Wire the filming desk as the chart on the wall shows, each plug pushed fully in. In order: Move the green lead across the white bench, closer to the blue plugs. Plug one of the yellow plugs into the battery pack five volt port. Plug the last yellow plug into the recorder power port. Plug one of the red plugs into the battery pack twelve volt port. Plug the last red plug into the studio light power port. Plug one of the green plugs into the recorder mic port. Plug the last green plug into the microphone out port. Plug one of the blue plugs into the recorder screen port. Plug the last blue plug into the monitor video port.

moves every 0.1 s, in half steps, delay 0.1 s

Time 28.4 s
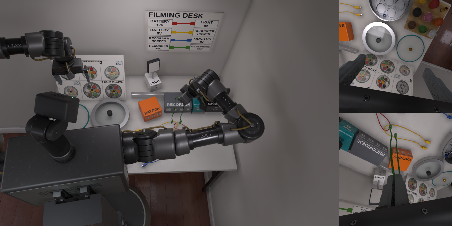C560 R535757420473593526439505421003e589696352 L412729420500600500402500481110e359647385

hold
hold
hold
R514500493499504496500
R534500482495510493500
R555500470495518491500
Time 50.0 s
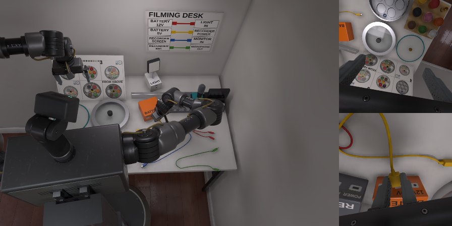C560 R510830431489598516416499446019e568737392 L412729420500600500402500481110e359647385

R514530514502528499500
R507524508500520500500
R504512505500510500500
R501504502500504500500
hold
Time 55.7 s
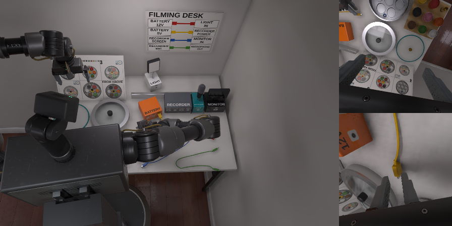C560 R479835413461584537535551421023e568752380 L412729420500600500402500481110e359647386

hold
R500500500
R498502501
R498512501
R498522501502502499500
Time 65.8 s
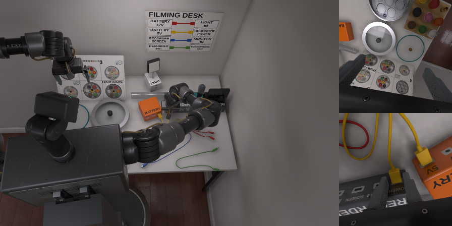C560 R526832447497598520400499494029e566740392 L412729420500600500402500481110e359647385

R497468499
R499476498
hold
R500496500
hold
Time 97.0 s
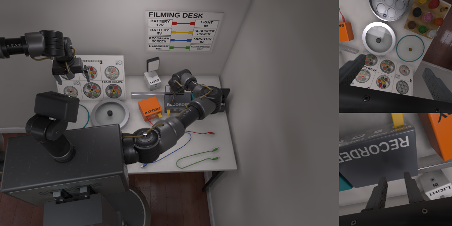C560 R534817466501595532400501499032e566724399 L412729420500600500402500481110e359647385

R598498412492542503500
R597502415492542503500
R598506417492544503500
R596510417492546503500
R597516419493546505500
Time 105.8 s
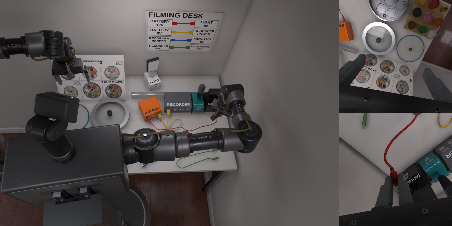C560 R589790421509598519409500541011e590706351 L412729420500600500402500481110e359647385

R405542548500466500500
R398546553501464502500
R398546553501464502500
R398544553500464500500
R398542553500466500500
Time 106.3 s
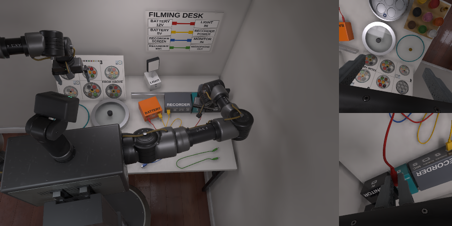C560 R567800433503598521401500515011e586711366 L412729420500600500402500481110e359647385

R400542554500466500500e460532584
R398544555500464500500e455530584
R397542556500464500500e450532581
R399542557500466500500e443536579
R404540559500468500500e439534574
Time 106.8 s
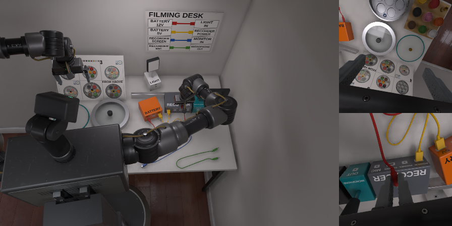C560 R541812447497598520402500483011e575720387 L412729420500600500402500482110e359647385

R406536563500470500500e430530578
R409530568500472500500
R423518576502482499500
R438510583502492499500
R454512593
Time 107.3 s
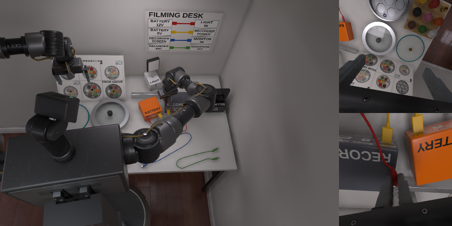C560 R516821467492598518409500458011e553729410 L412729420500600500402500481110e359647385

R471520593
R493528583
R510530571
R518526551
R518520532502500499500
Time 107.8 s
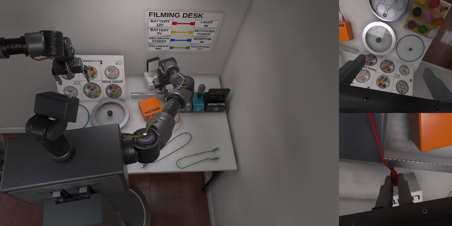C560 R512827488491598518409500458011e531734422 L411729420500600500402500481110e359647385

R512510515
hold
hold
hold
hold
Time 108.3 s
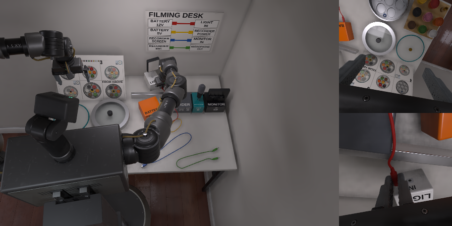C560 R514829491492598519409500458011e528735422 L412729420500600500402500481110e359647385

hold
R503502501
hold
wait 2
R502500499
R507500495 B500500502
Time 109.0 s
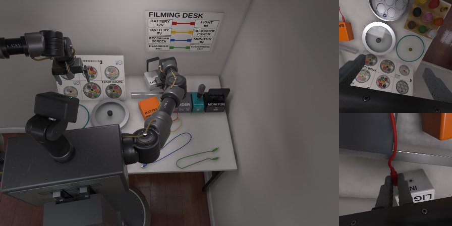C560 R514829491492598519409500458011e527735423 L412729420500600500402500481110e359647385

R509500495 L497500499 B500500505
R509500497500502500500 L492500496500498500500 B500500509
R511498496 L488500496500496500500 B500500512
R516498492500504500500 L484500497 B500500515
R524498489500504500500 L487500498500498500500 B500500517
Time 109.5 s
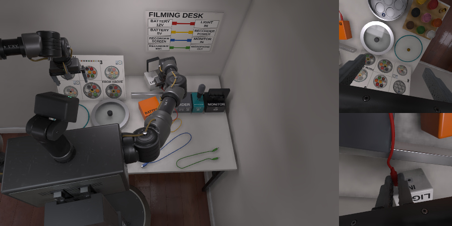C560 R512829491491598519410500457011e527735424 L408729419500600500402500478110e356647383

R531500487500504500500 L489500498500498500500 B500500519
R538500482500506500500 L492500496500498500500 B500500521
R542500481501506502500e543492485 L495500498500498500500 B500500522
R540500482501506502500 L493500498500498500500 B500500524
R541500483501506502500 L491500499500498500500 B500500524
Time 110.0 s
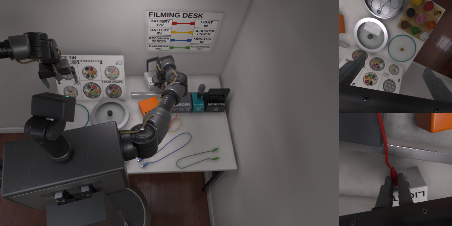C560 R509829492491598518411500455011e529733427 L398729415500600500405500469110e347647376

R543500483501508502500 L489500500 B500500525
R545500484501508502500 B500500524
R551500482501508502500 L499500503 B500500523
R552500479501508502500 B500500521
R552500479501508502500 L505500502 B500500519
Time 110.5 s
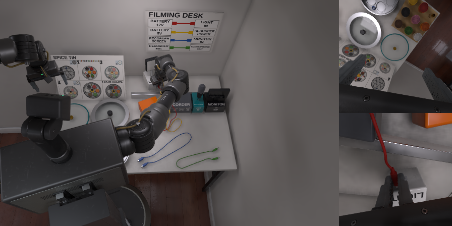C560 R507829493491598518411500454011e531733429 L388729412500600500408500461110e342647369

R553500481500508500500 L505500502 B500500518
R549500483500508500500 L505500502500502500500 B500500515
R544500480500508500500 L506500504 B500500512
R540500482500506500500 L508500504500502500500 B500500509
R535500485500506500500 L512500504500504500500 B500500507
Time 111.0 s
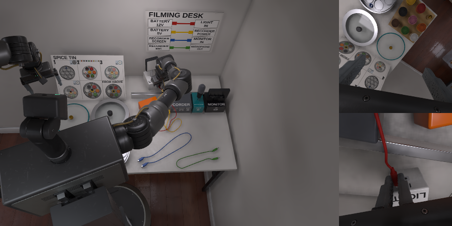C560 R509829493491598518410500455011e535731429 L383729410500600500410500456110e340647364

R526500489 L512500504
R522500490500504500500 L510500505500502500500
R516500492 L508500504500502500500
R513500493 L505500502
L503500501
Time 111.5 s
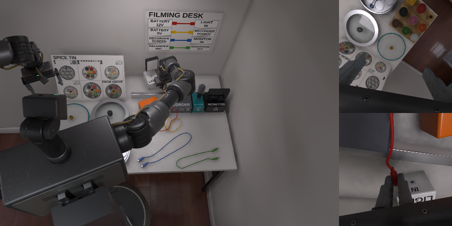C560 R513829491491598518409500457011e538731428 L384729410500600500410500457110e342647364

hold
hold
hold
R493500498497500499500
R486500496495502498500
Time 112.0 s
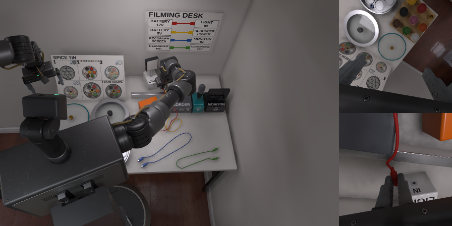C560 R513829491491598518409500457011e538731428 L385729410500600500410500457110e342647364

R475502496490502495500
R470504498487502494500
R465504497485504493500
R466504499487504492500
R474508499490502495500
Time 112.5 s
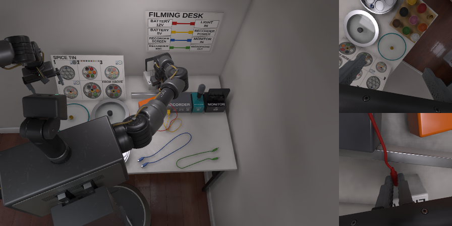C560 R507830490496600508408500460011e529732432 L385729410500600500410500457110e342647364

R483512500493500498500
R494514502497500499500
R497516503
R499514504
R498508505
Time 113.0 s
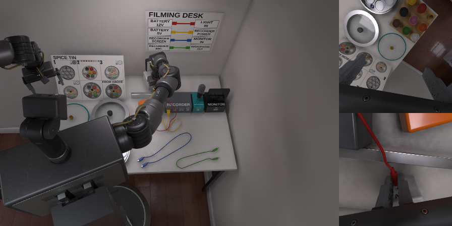C560 R504834491498600504408500460011e520735436 L385729410500600500410500457110e342647364

R496504506
R496500506
R498500507505500502500
R498500505510500505500
R498502505512500504500
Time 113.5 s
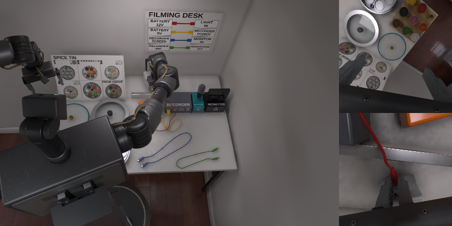C560 R503835492497600508408500460011e521736435 L385729410500600500410500457110e342647364

R498502505512500504500
R496502506510500505500
R496502508508500504500
R496506508508500504500
R496510508
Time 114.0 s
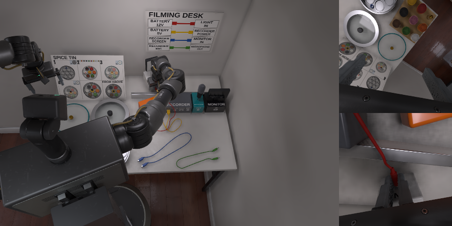C560 R503835493494599515408500460011e527736433 L385729410500600500410500457110e342647364

R495510510505500502500
R493510515
R492510520
R490510520
R491510518
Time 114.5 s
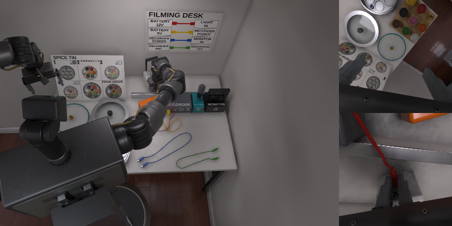C560 R502835494493598517408500460011e526737433 L385729409500600500409500457110e342647364

R493508515
R494504513
R495500510
hold
R496500508
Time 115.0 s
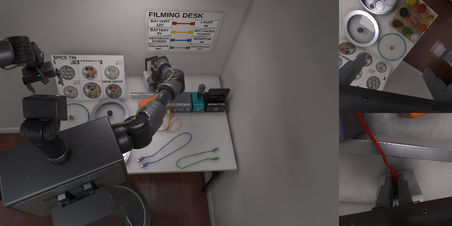C560 R502835494493598517408500460011e525737433 L385729410500600500410500457110e342647364

hold
hold
R496500506
R496500501501500502514
R496500501501500502511
hold
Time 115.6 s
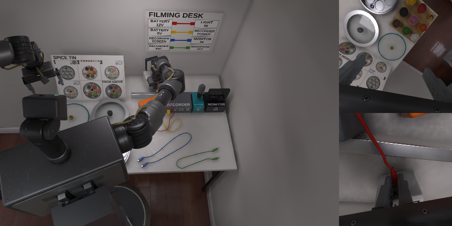C560 R502835495493598517408500460014e526736433 L385729410500600500410500457110e342647364

hold
R500496500
R501482497
R507466491500502500504
R519450474500508500500
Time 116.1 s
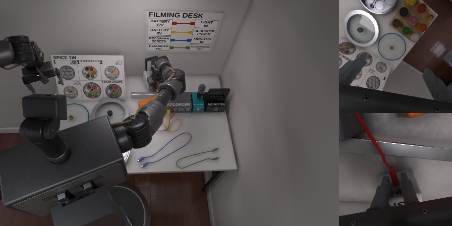C560 R502833494492598517408500460022e529734432 L385729410500600500410500457110e342647364

R531440455500514500500
R546436437500518500500e585454457
R557438421500522500500e593450444
R565454407500526500500
R565472403500528500500
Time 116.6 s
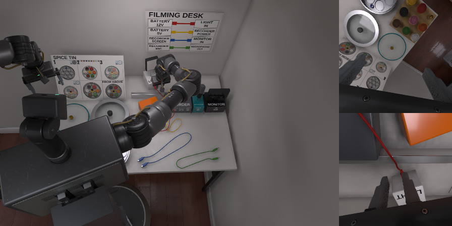C560 R511819482495598519404500472026e546725423 L385729410500600500410500457110e342647364

R569490401498528501500
R569502401498530501500
R569510401498530501500
R565514407500528500500
R556514419500524500500
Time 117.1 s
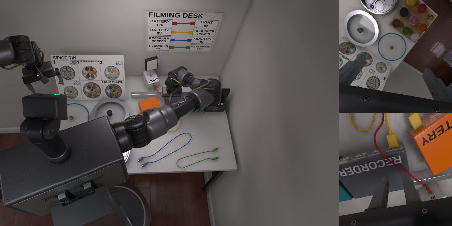C560 R529816457500598519400501498026e565717405 L385729410500600500410500457110e342647364

R545512435501518502500
R533510450501514502500
R524508466500510500500
R513504483
hold
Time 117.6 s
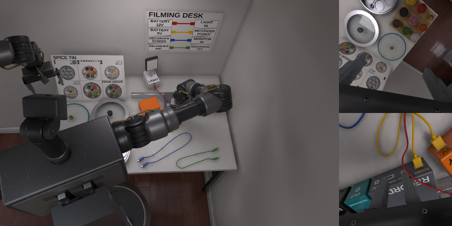C560 R540819441503598520401500515026e571710394 L385729410500600500410500457110e342647364

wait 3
R498498501
hold
R497498499
hold
hold
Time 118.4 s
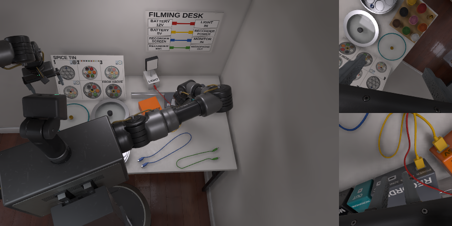C560 R540819440503598520401500515026e571710394 L385729410500600500410500457110e342647364

hold
R500500500 B500500496
B500500484
B500500466
R504500499 L504500501 B500500448
B500500437
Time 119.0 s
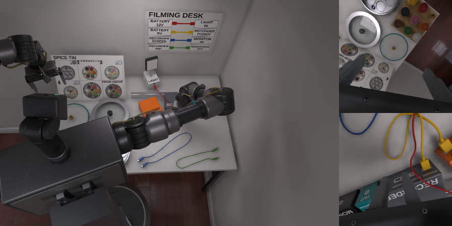C560 R545819436504598519402501519026e575710388 L389729413500600500408500461110e345647368

R507502495 L508498499 B500500433
B500500434
B500500440
B500500454
R494496502 B500500469
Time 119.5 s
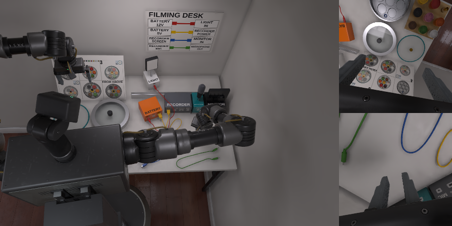C560 R573820407508598518409500541026e590710354 L415729420500600500401500483110e362647387

R495498504 L494500500
R496498506
hold
hold
L499500498
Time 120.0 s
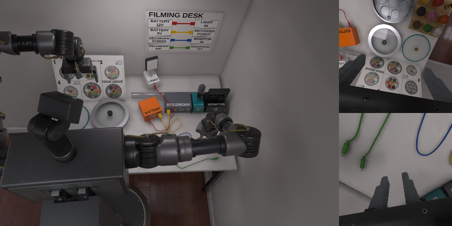C560 R577819400509598518411500546026e592710346 L420729421500600500401500489110e366647391

hold
hold
hold
R498500501
hold
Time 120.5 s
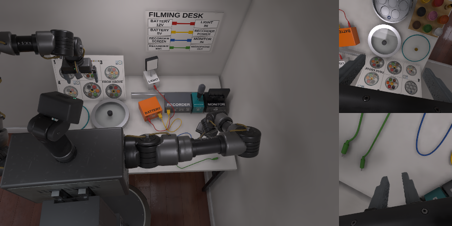C560 R577819400509598518411500546026e592710346 L421729421500600500401500489110e366647391

hold
R509502495500506500500
R521504488500514500500
R538510480500526500500
R551518471502538499500
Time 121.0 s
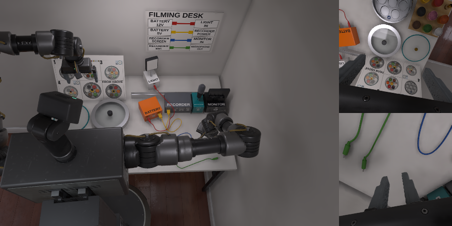C560 R580820398510598517414500551026e592710345 L420729421500600500401500489110e366647391

R560532466502544499500
R562544465500546500500
R553552471500542500500
R544554476502536499500
R530546483502526499500
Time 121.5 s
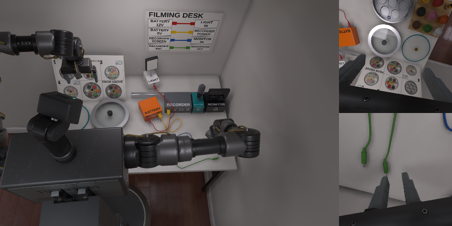C560 R593829391516598513437500578026e592711345 L420729421500600500401500489110e366647391

R518534490499518498500
R508518493499510498500
hold
R501500497
R500500500
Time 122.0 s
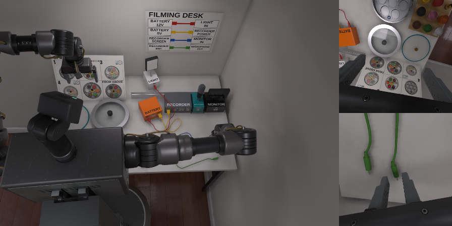C560 R598837388518598510450500586026e591715348 L420729421500600500401500489110e366647391

hold
R501504502
R500512500
R498520501
R498526501
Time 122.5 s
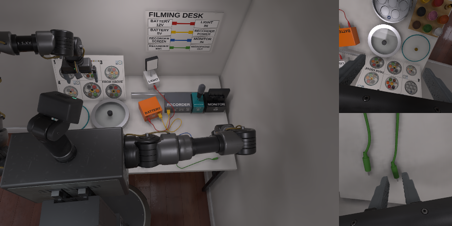C560 R598838388518598510449500586026e591716349 L420729421500600500401500489110e366647391

R500524500
R499518498
R499512498
R500506500
R500502500
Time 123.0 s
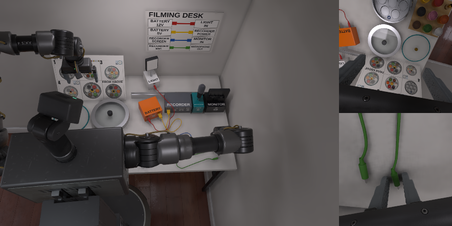C560 R598844388518598510449500586026e590720351 L420729421500600500401500489110e366647391

hold
R500500500500500500474
hold
hold
hold
hold
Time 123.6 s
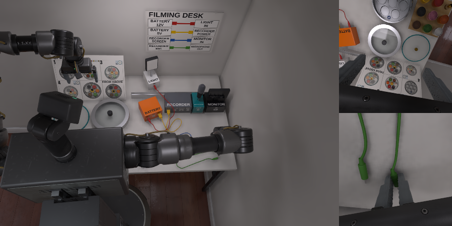C560 R598844388518598510449500586010e590720351 L420729421500600500401500489110e366647391

hold
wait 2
R494480506500494500500
R488458513500490500500
R481434524500482500500
R470420534501474502500
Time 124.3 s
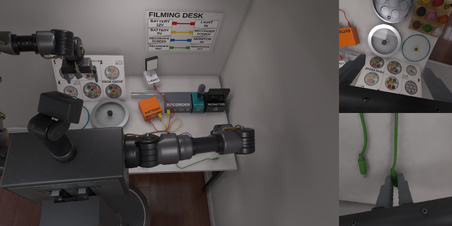C560 R597838390518598511445500584010e591718350 L421729421500600500401500489110e366647391

R458412551501466502500
R448420563498462501500
R438434577498456501500
R431452586498454501500
R430476590498454501500
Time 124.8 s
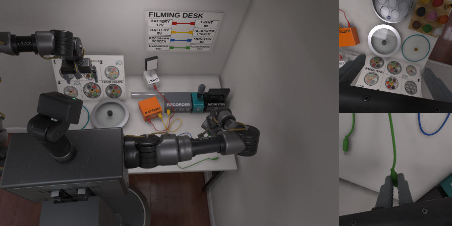C560 R582817408511598517418500557010e591713350 L420729421500600500401500489110e366647391

R427494594499452498500
R426514592500452500500e474542577
R428528589500454500500e468544579
R434542583502456499500e463546577
R441554572502458499500e461544571
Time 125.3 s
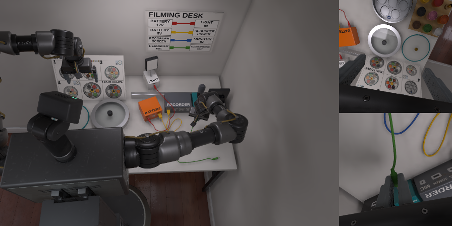C560 R564822431504598519402500518010e584724369 L420729421500600500401500489110e366647391

R454556556502466499500e464540555
R466554542502472499500
R477544525502480499500
R486532515500486500500
R494516506500492500500
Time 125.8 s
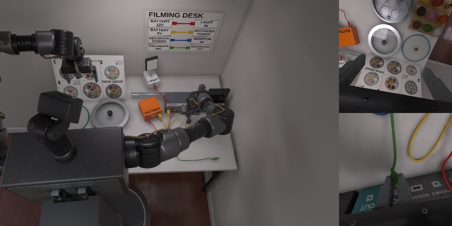C560 R556834441499598521400500496010e577732379 L420729421500600500401500489110e366647391

R498506501
R499500498
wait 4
R499500498
hold
hold
hold
R506500504
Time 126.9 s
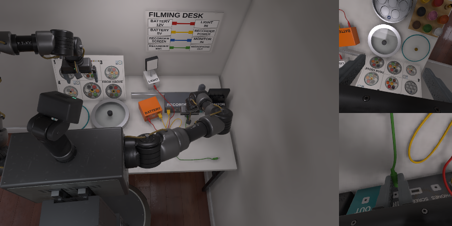C560 R555835442499598520400500494010e576733380 L420729421500600500401500489110e366647391

R512500509498500501500
R510498511
R506500511
R500500513
R498498513
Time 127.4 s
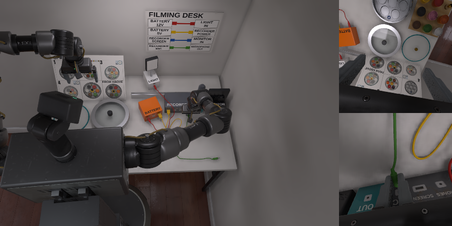C560 R557835444499598519400500494010e575734382 L420729421500600500401500489110e366647391

R498498513
R500500513
R498500511
R498500511
R498504511
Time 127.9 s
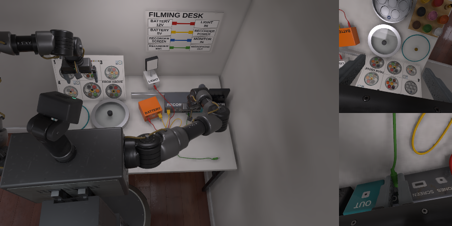C560 R557835446499598519400500494010e573734383 L420729421500600500401500489110e366647391

R499508509
R499508509
R498508513
R498508518
R499508522
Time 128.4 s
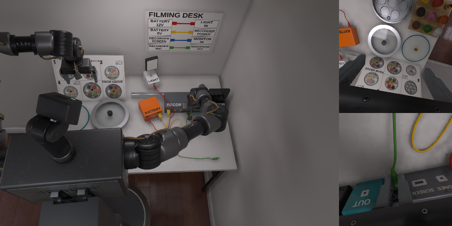C560 R557835448499598519400500494010e572735385 L420729420500600500401500489110e366647391

R498508520
hold
R500504511
R500500511
hold
hold
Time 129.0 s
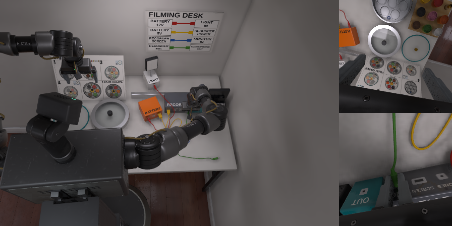C560 R557835449499598519400500494010e572735385 L420729420500600500401500489110e366647391

R497500510
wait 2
R498500505
R497500503502500499514
R497500503500500500512
hold
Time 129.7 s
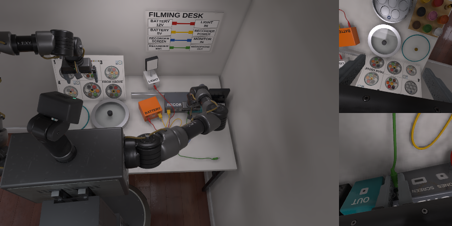C560 R557835449499598519400500494016e572735385 L420729421500600500401500489110e366647391

hold
R501496497
R502482493502502499500
R505464485502504499506
R517448464500512500500
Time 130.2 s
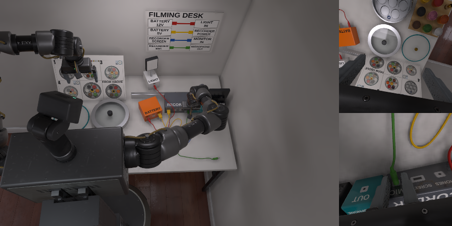C560 R557832448499598520400500495025e574733384 L420729421500600500401500489110e366647391

R531440443498520501500
R541438424500528500500
R550440412501532502500
R555452402501536502500
R555466396498538501500
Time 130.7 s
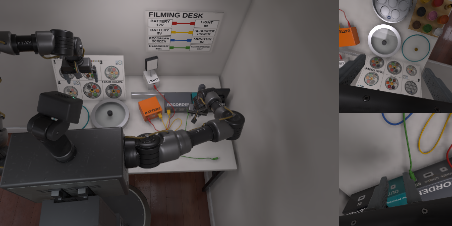C560 R567818431503598520401500516028e584724369 L420729421500600500401500489110e366647391

R556480393498540501500
R558490393500540500500
R556504393500540500500
R554516394500540500500
R553528399500540500500e508466444
